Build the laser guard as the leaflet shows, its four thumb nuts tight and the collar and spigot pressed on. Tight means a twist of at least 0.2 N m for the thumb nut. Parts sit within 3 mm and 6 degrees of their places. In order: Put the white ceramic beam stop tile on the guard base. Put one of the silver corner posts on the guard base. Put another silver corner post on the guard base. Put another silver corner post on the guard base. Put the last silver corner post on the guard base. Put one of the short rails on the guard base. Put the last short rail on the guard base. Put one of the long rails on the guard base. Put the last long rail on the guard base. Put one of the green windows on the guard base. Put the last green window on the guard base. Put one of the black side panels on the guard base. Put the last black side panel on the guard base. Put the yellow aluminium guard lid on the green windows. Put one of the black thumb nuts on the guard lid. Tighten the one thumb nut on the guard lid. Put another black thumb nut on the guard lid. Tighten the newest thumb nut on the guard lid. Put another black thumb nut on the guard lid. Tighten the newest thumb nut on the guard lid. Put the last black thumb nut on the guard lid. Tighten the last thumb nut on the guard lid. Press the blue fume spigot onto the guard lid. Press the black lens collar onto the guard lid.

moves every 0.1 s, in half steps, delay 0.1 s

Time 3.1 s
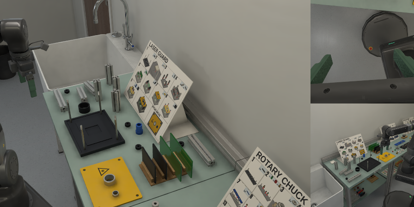C535 R379692551499600500555501416110e367610462

R585504517501508497500
R585502517499510498500
R586504514499510498500
R590506511499510498500
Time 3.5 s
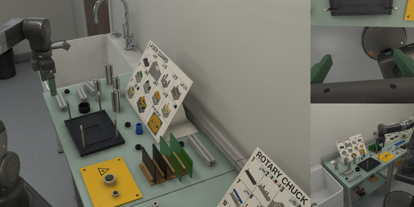C535 R398693554499600500549501413110e365610470

R583506511499508498500
R573506512499508498500
R559502513501506497500
R543502509501504497500
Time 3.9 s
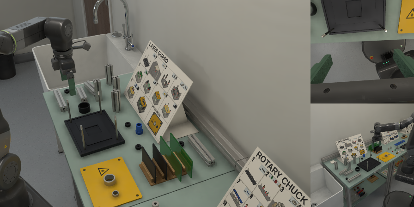C535 R414694557499600500543500410110e368610480

R525500505
R511500501500502500500
hold
hold
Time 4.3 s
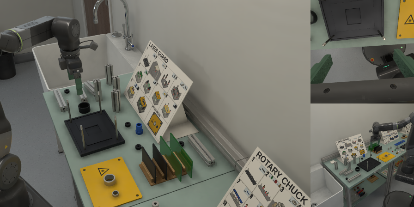C535 R419694558500600500542500409110e370610484

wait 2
B500501500
B502505500
B505513500
B509522500
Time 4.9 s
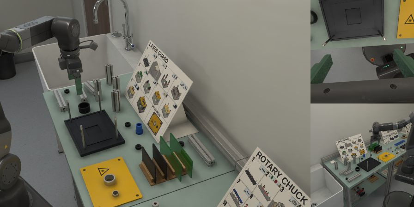C535 R419694558500600500542500409110e370610484

B512530500
B515537499
B517544499
B519551500
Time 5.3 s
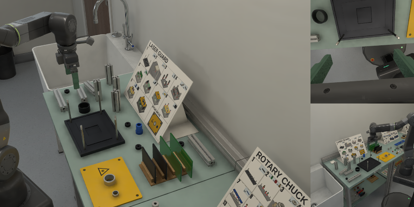C535 R415694568500600500541500409110e365610496

B521556500
B523560499
B525563499
B525564499
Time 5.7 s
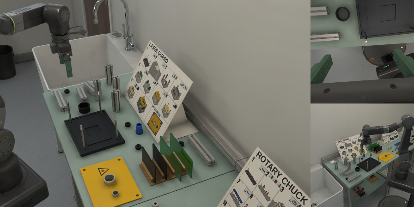C535 R404694590500600500541500409110e354610519

B525565499
B525564499
B524562500
B523559500
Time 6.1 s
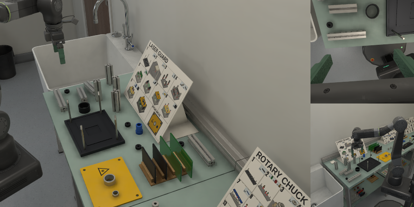C535 R392694617500600500541500409110e341610547

B522555499
B520550499
B517544500
B514537500
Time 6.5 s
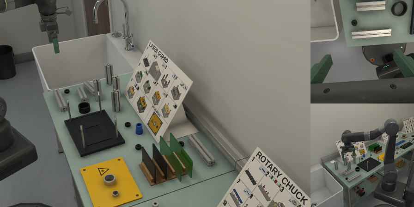C535 R380695644500600500541500409110e331610570

B511529500
B508521500
B505513500
hold
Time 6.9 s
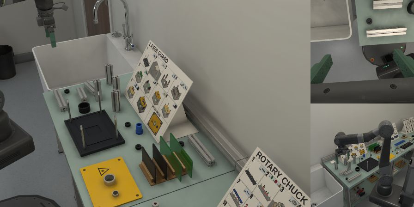C535 R374695657500600500541500409110e325610583

hold
hold
hold
hold
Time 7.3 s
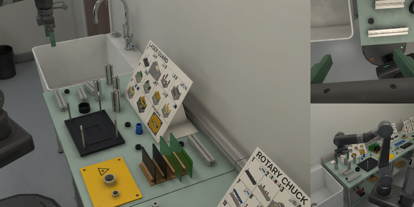C535 R374694658500600500541500409110e324610584

R513504502500508500500
R529508505500516500500
R544510513500524500500
R554512516500530500497
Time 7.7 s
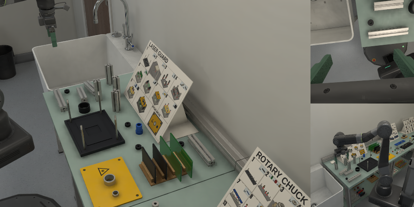C535 R376695659500600500537500407110e325611586

R560514516500532500500
R562516516500532500495
R562518516500532500500
R561518518499532498500
